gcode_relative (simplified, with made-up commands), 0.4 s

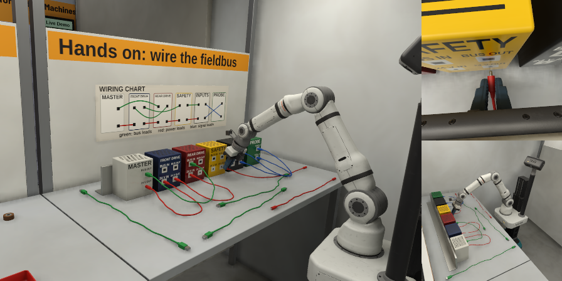R 712 -102 50, 47 -5 -88, -9 -100 1, 11. Base. Camera -143 1169 510, 59 -78 -21, -79 -61 6

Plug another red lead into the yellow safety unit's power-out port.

G91 G1 X16.8 Y-1.7 Z0.5 A0.0 B0.0 C0.0 S0.0
